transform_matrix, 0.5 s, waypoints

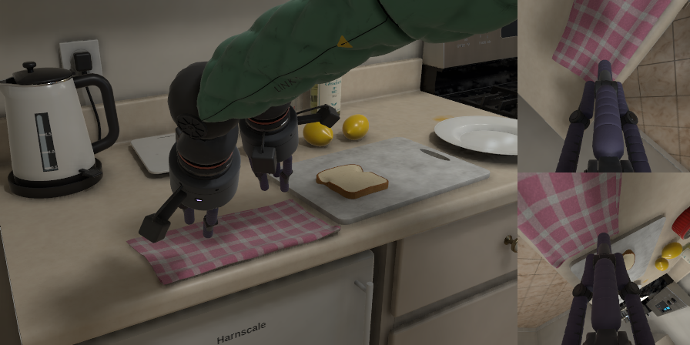R 669 -233 86, 7 -49 -87, 91 -32 26, 24. L 723 -65 94, 27 -48 -83, -95 -25 -16, 24. Camera 446 543 443, 28 -88 -39, -95 -30 -2
right matrix: 0.410 0.909 0.075 0.669 0.807 -0.324 -0.494 -0.233 -0.425 0.263 -0.866 0.086; gripper: 0.024
left matrix: 0.131 -0.953 0.272 0.723 -0.838 -0.253 -0.484 -0.065 0.530 -0.165 -0.832 0.094; gripper: 0.024

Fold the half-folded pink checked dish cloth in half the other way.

right matrix: 0.048 0.984 0.171 0.712 0.939 0.013 -0.343 -0.233 -0.340 0.177 -0.924 0.085; gripper: 0.030
left matrix: 0.514 -0.809 0.286 0.695 -0.709 -0.588 -0.388 -0.082 0.482 -0.003 -0.876 0.105
